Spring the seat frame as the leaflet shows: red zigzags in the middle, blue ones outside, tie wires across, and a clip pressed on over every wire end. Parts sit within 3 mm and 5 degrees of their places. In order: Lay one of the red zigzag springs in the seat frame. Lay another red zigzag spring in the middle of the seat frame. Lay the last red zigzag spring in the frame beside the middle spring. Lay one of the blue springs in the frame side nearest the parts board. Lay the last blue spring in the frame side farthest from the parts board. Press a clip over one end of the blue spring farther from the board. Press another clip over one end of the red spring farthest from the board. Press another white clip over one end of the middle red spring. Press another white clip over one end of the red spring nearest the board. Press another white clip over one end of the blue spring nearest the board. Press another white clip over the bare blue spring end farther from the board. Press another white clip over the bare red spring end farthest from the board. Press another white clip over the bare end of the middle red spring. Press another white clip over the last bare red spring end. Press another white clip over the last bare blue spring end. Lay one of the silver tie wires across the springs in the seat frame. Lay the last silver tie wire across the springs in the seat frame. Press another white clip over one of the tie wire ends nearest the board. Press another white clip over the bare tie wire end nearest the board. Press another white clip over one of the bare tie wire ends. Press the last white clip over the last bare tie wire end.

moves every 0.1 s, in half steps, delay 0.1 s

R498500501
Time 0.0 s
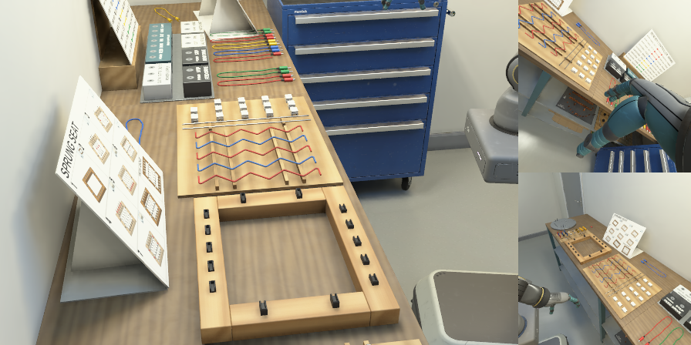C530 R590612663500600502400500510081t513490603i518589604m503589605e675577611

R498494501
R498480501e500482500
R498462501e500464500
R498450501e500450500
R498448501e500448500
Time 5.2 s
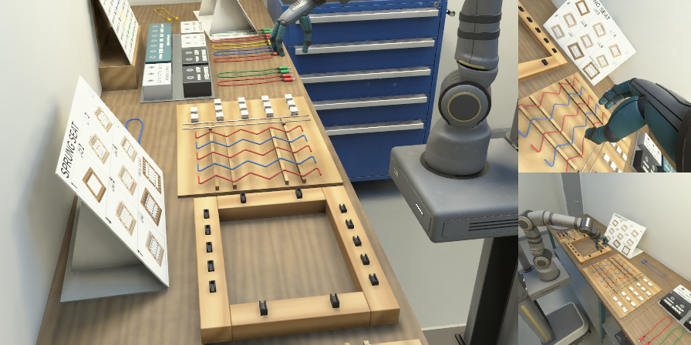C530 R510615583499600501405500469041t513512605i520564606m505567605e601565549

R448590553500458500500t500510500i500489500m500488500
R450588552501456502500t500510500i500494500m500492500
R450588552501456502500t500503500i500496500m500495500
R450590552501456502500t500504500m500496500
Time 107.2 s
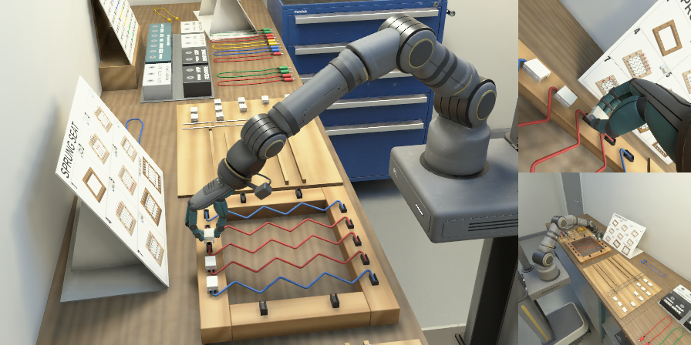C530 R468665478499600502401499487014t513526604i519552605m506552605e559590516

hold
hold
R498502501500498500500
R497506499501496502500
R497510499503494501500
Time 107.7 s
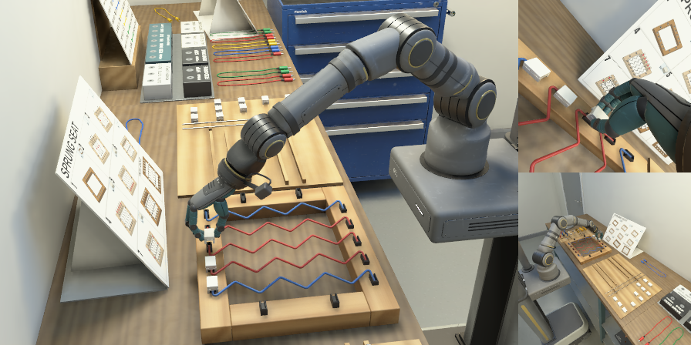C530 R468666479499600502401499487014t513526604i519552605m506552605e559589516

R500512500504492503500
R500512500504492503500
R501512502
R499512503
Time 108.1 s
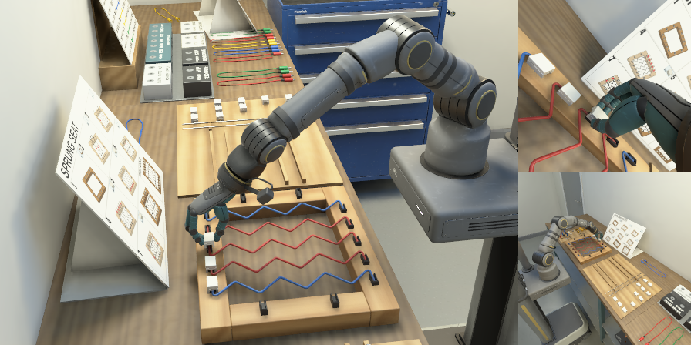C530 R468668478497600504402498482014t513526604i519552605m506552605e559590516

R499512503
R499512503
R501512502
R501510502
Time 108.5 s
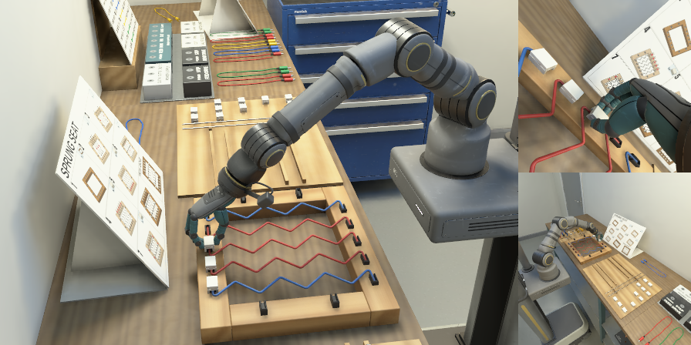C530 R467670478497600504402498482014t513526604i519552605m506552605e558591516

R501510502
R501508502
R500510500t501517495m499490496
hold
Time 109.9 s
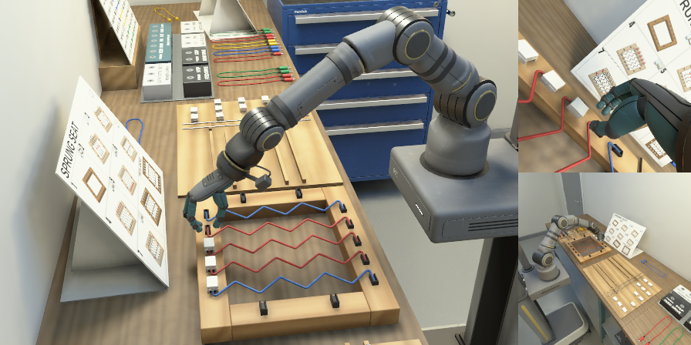C530 R466665488497600504402497482020t513522604i520556605m505555605e559587520

R484488633499502498500
R484492638
R484496638499502498500
R482500639499502498500i500501501
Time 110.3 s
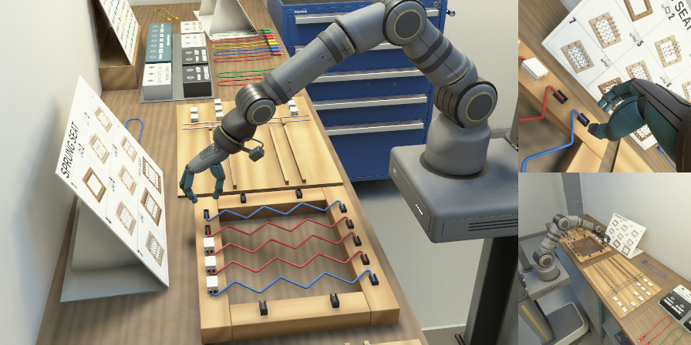C530 R463663510497600504402498483030t512518604i520560605m505561605e558583533

R480502640499502498500
R480502638499502498500
R481504637499502498500
R481506637499502498500
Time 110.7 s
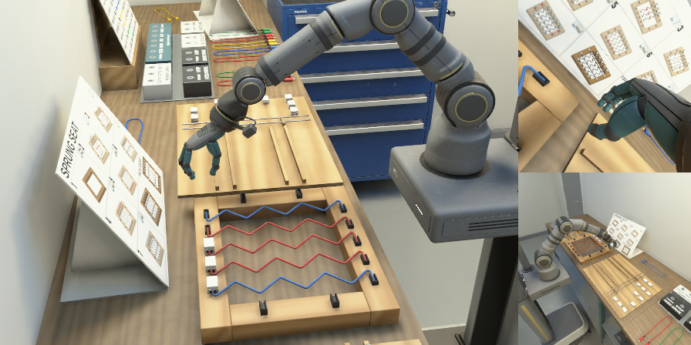C530 R460663534498600503401499484031t512518604i520561606m505561605e556582547

R482506639
R483506640499502498500
R484506638
R485506635497502499500
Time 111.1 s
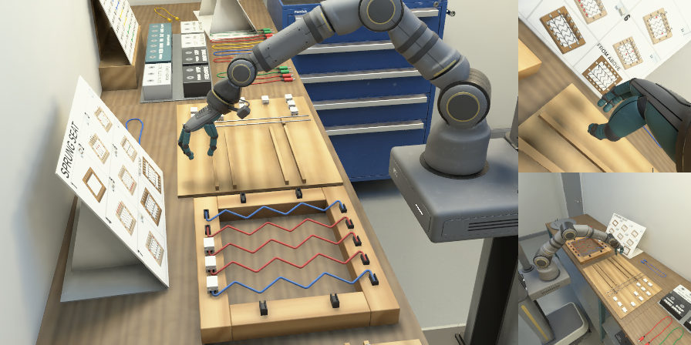C530 R457664558499600503401500485031t512518604i520561606m505561605e555586560

R485504626
R484504615
R486502597500502500500
R489504577
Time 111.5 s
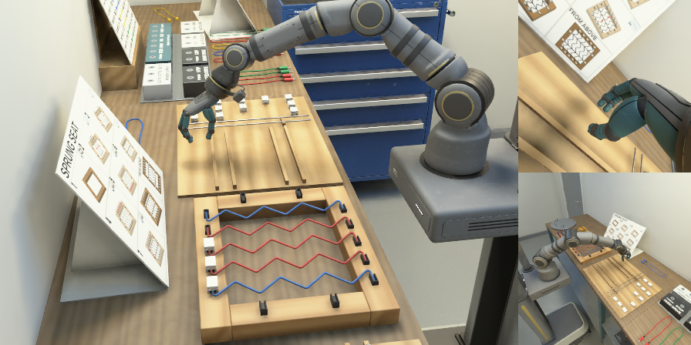C530 R454665579500600502401500485031t512518604i520561606m505561605e553593572

R494502555
R496502536
R497500517
hold
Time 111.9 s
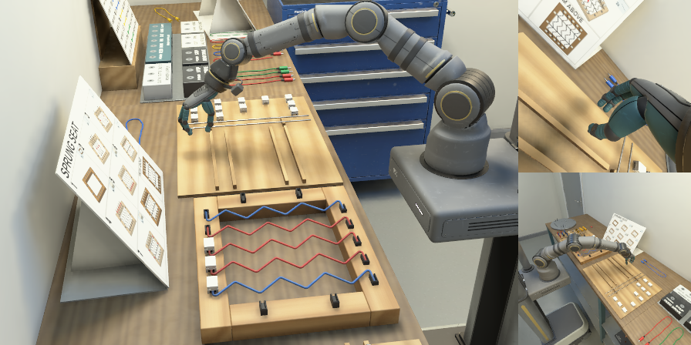C530 R453666589500600502401500486031t512518604i520561606m505561605e552598576

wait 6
R499500498
hold
hold
hold
B500496500
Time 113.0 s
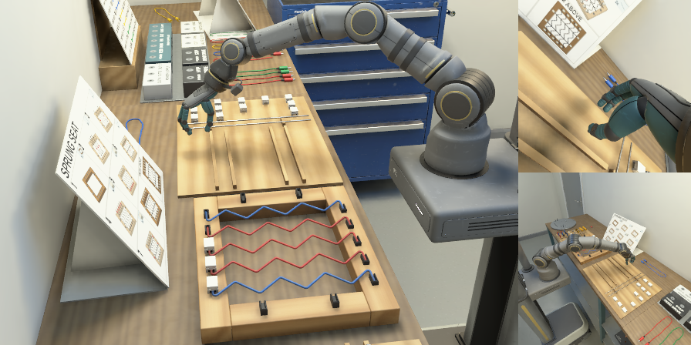C530 R453666589500600502401500486031t512518604i520561606m505561605e552598576

B501486500
B501471499
B501457499
B502448499
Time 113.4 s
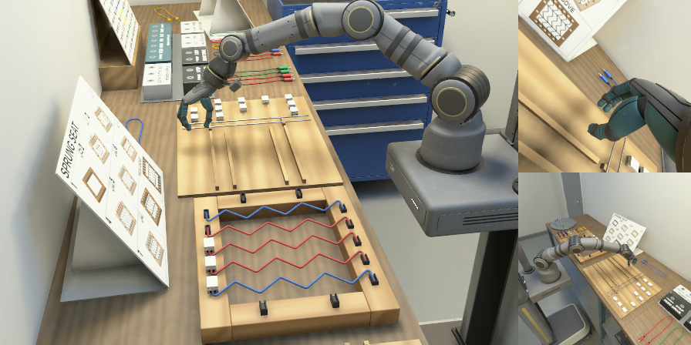C530 R451666597500600502401500486031t512518604i520561606m505561605e551598582

B502443499
B502443499
B502447499
B502456499
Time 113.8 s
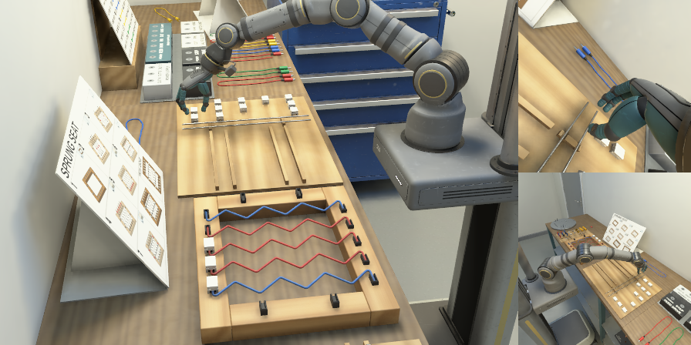C530 R447666622500600502401500486031t512518604i520561606m505561605e547598606

B501469499
B500484499
hold
R502496495
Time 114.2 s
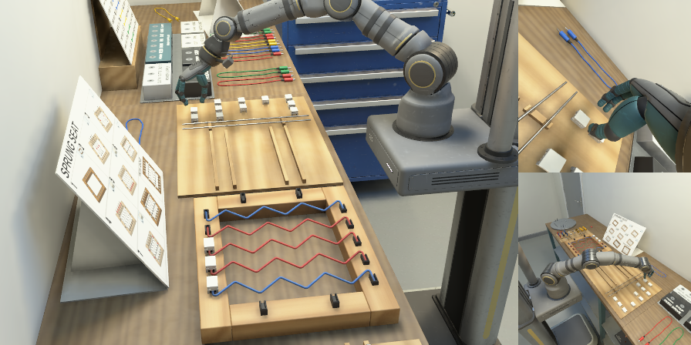C530 R446666634500600502401500487031t512518604i520561606m505561605e545598620

hold
hold
hold
hold
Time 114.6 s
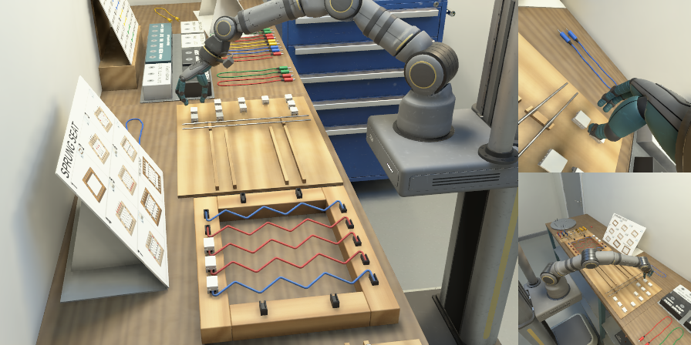C530 R446666633500600502401500487031t512518604i520561606m505561605e545598620

R499504498
R498512496
R497524495
R496534493
R497540495
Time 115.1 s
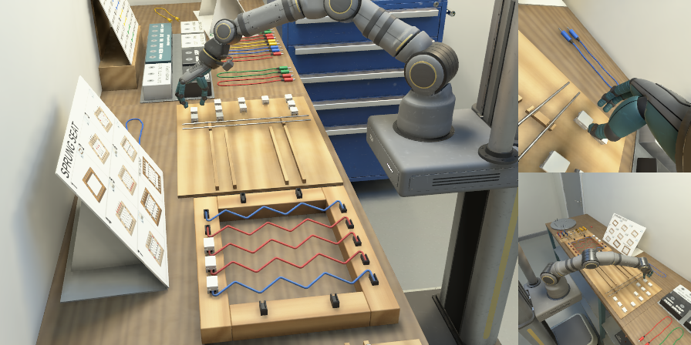C530 R445668632500600502401500487031t512518604i520561606m505561605e544599620

R498542496
R500536500
R500530500
R500520500
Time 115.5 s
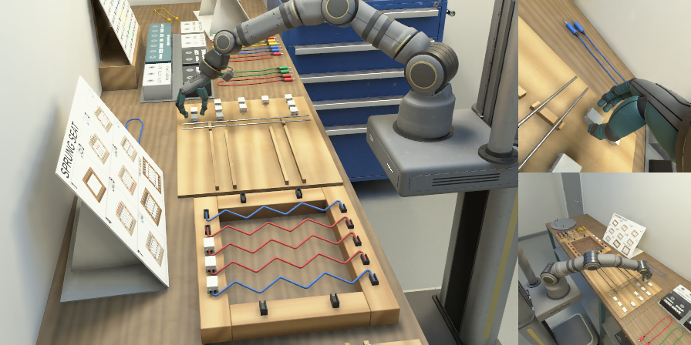C530 R445675632500600502401500487031t512518604i520561606m505561605e543602620

R500512500
R500506500
hold
hold
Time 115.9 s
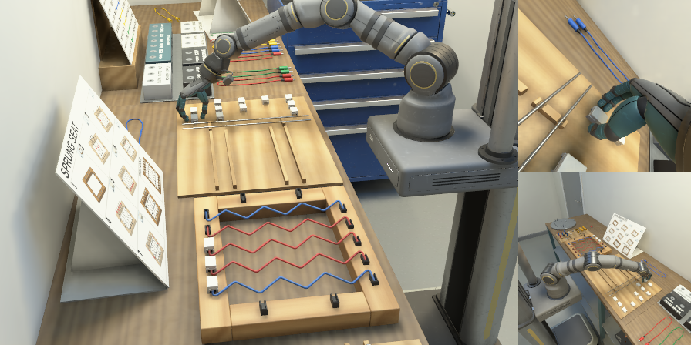C530 R445678632500600502401500487031t512518604i520561606m505561605e542603620

R500500500
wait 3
Rt500502501i500495500m500497500
Rt500504501i500493500m500495500
Rm500495500
Rt500506500i500493500m500495500
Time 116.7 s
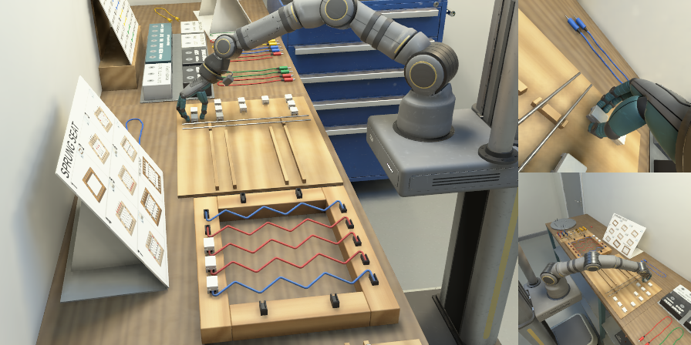C530 R445678632500600502401500487025t513520605i520556606m505558605e542603621

Rt500506500i500493500m500495500
Rt500506500i500493500m500495500
Rt500501499i500498499m500495499
Rt500504499i500496499m500499500
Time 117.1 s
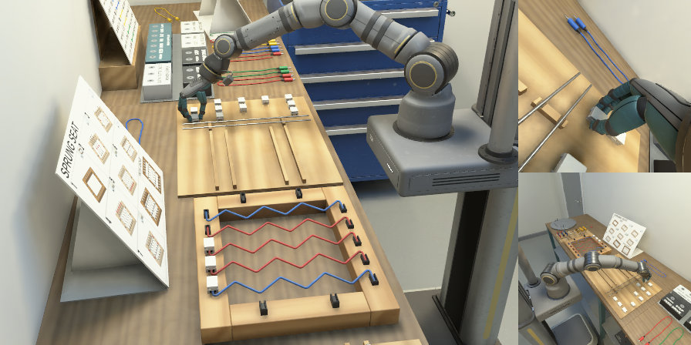C530 R445678632500600502401500487016t512523605i520551607m505553606e542603621

Rt501511497i499493498m500497499
Rt502519494i499490497m500494497
Rt503523492i498488496m499491496
hold
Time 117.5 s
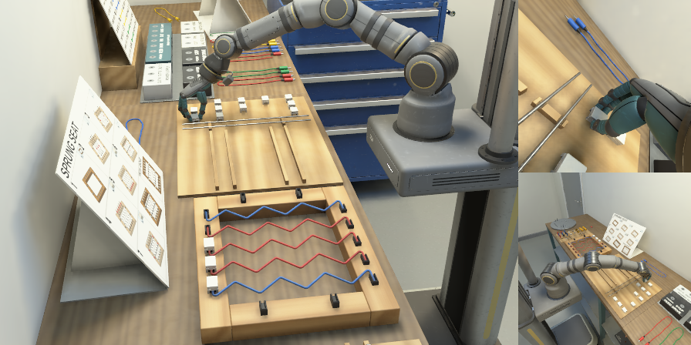C530 R445678632500600502401500487014t512524605i521550606m506552605e542603621

R500498500t503521493i497488495
R500492500m500491496
R500484500
R500470496
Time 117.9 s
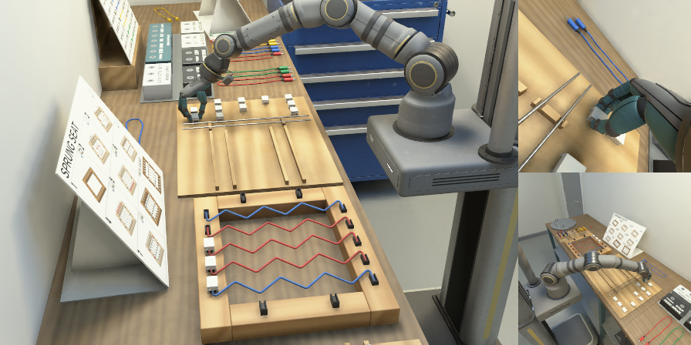C530 R445677632500600502401500487014t512525605i520550606m505552605e542603620

R503458487
R505448466
R508444445
R512448416
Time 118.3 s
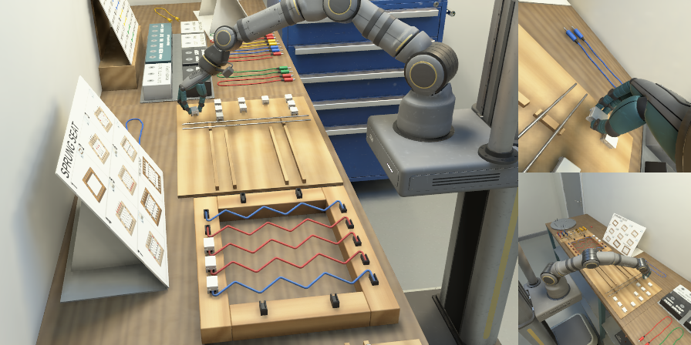C530 R446670629500600502401500487014t512525605i520550606m506552605e544599619

R514454394
R517462377
R518468370
R519474368500500500500
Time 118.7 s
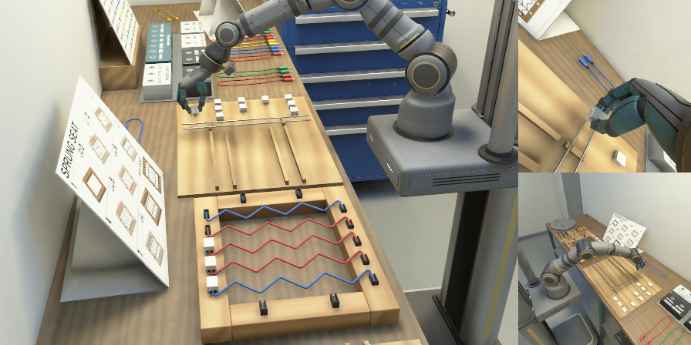C530 R448662610500600502401500487014t512525605i520550606m506552605e547589610

R520478367
R520482367
R520486365
R520490365
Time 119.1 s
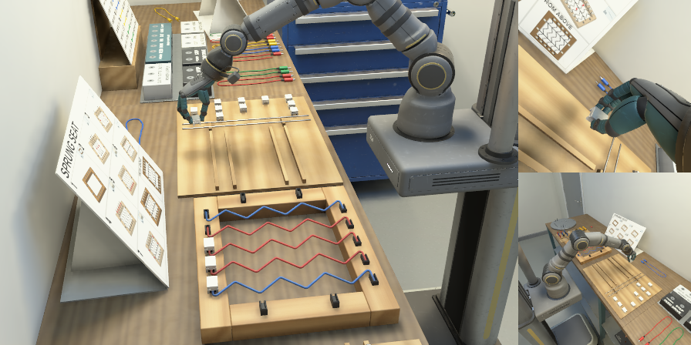C530 R452659587499600502401500487014t512525605i520550606m506552605e550582598

R519494363
R519496363
R519498363t504521493
R517498364
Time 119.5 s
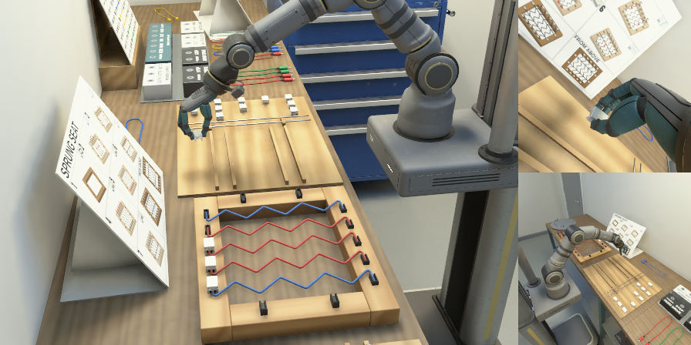C530 R455658563500600502401500487013t512525605i520550606m506552605e551580585

R517498364
R520500365
R520502367
R520504367499500503500
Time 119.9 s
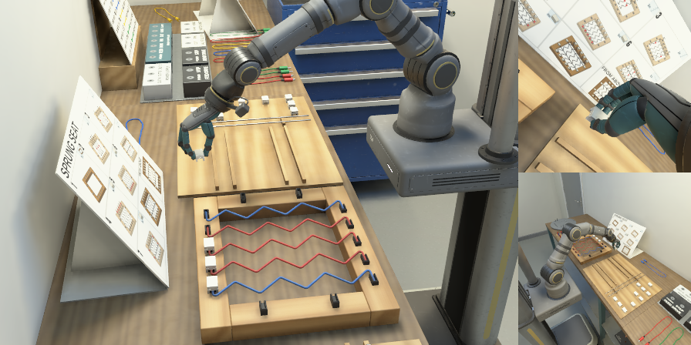C530 R458658539500600502401500487014t512525605i520550606m506552605e552582573

R520506367
R518510366
R517512369
R516516376
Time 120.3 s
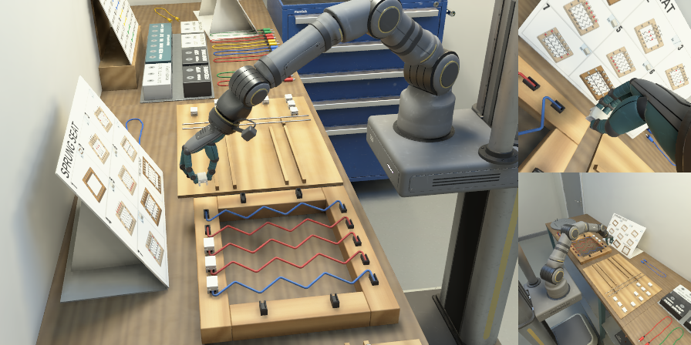C530 R462659516499600502401499487014t512525605i520550606m506552605e553588561

R516518389
R514522408
R512524429
R506524454
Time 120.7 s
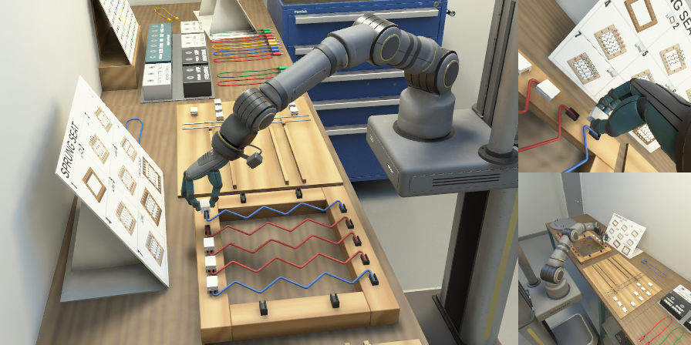C530 R464662497499600502401499487014t512525605i520550606m506552605e552599550

R504520476
R500512491
hold
hold
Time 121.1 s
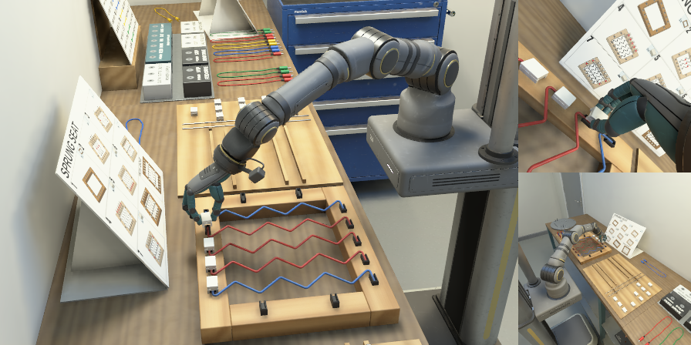C530 R465666492499600502401499487014t512525605i520550606m506552605e551605547

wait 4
R501498506
R499498507
hold
hold
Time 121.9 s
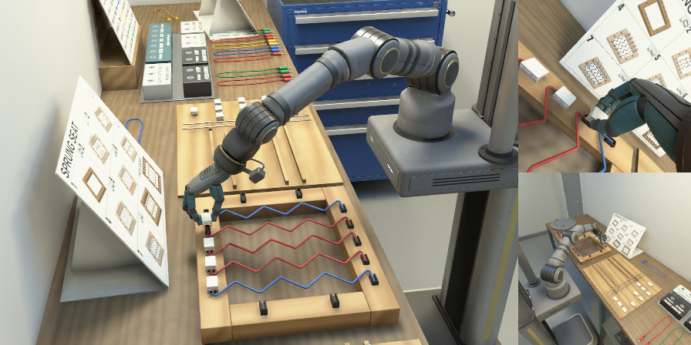C530 R465666493499600502401499487014t512525605i520550606m506552605e551604547

hold
R501500502
R503502501500504500500
R503506501500508500500
R503508501498512501500
